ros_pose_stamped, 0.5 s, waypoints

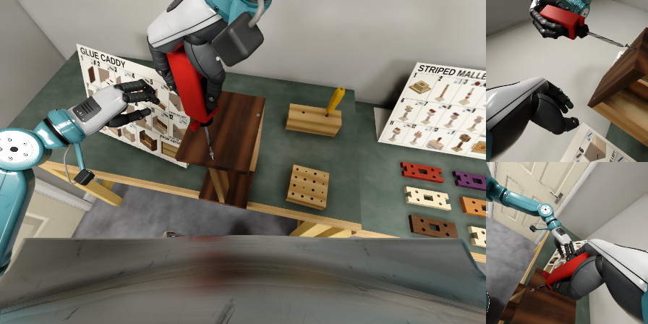R 320 67 1258, -1 0 -100, 45 89 -1, 35, tips 17 22 124, 17 72 125, 4 72 125. L 423 207 1125, 63 -42 -65, -32 62 -72, 21, tips 15 -29 124, 21 -64 126, 4 -65 125. Base. Head 0 62. Camera 95 0 1478, 47 0 -88, 0 -100 0
right_pose: {position: {x: 0.3198, y: 0.0666, z: 1.2584}, orientation: {x: -0.229, y: -0.973, z: 0.002, w: 0.004}}
right_gripper: {position: 0.0347}
right_thumb: {thumb_x: 0.0172, thumb_y: 0.0221, thumb_z: 0.1241}
right_index: {index_x: 0.0167, index_y: 0.0720, index_z: 0.1249}
right_middle: {middle_x: 0.0045, middle_y: 0.0716, middle_z: 0.1246}
left_pose: {position: {x: 0.4231, y: 0.2073, z: 1.1246}, orientation: {x: -0.286, y: 0.862, z: -0.330, w: 0.257}}
left_gripper: {position: 0.0207}
left_thumb: {thumb_x: 0.0152, thumb_y: -0.0290, thumb_z: 0.1243}
left_index: {index_x: 0.0210, index_y: -0.0645, index_z: 0.1255}
left_middle: {middle_x: 0.0044, middle_y: -0.0650, middle_z: 0.1252}
base: {forward: 0.0000, left: 0.0000, turn_left: 0.000}
head: {pan: 0.000, tilt: 1.084}

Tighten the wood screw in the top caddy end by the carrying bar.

right_pose: {position: {x: 0.3140, y: 0.0653, z: 1.2603}, orientation: {x: -0.237, y: -0.972, z: 0.000, w: 0.004}}
right_gripper: {position: 0.0199}
right_thumb: {thumb_x: 0.0166, thumb_y: 0.0682, thumb_z: 0.1029}
right_index: {index_x: 0.0194, index_y: 0.0418, index_z: 0.1137}
right_middle: {middle_x: 0.0058, middle_y: 0.0562, middle_z: 0.1191}
left_pose: {position: {x: 0.4234, y: 0.2076, z: 1.1250}, orientation: {x: -0.286, y: 0.862, z: -0.330, w: 0.257}}
left_gripper: {position: 0.0220}
left_thumb: {thumb_x: 0.0148, thumb_y: -0.0283, thumb_z: 0.1247}
left_index: {index_x: 0.0210, index_y: -0.0644, index_z: 0.1256}
left_middle: {middle_x: 0.0045, middle_y: -0.0648, middle_z: 0.1252}
base: {forward: 0.0000, left: 0.0001, turn_left: 0.000}
